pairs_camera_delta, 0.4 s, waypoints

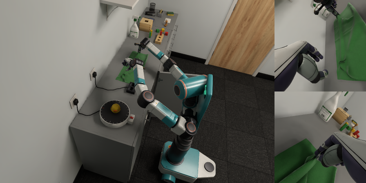R 22 -426 1983, -21 63 75, 2 -76 65, 0, tips 14 45 121, 24 51 120, 6 54 123, -8 29 64, -17 31 57. L -92 -210 1632, -49 49 72, 12 86 -49, 36, tips 15 -22 122, 21 -73 123, 4 -73 123, -13 -73 119, -28 -75 108. Camera 2086, 9 -67 -74

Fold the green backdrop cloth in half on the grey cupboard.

R: position x=-11 y=+4 z=+8 rotation rx=+0.4 ry=-0.8 rz=+0.8 thumb thumb_x=+8 thumb_y=+39 thumb_z=-27 index index_x=-7 index_y=-21 index_z=-11 middle middle_x=-2 middle_y=-21 middle_z=-13 ring ring_x=+0 ring_y=+0 ring_z=-1 little little_x=+1 little_y=-1 little_z=+2 | L: position x=+0 y=+0 z=+0 rotation rx=+0.2 ry=-0.4 rz=+0.4 grip=-1 thumb thumb_x=+0 thumb_y=+0 thumb_z=+0 middle middle_x=+0 middle_y=+0 middle_z=+0 little little_x=+0 little_y=+0 little_z=+0
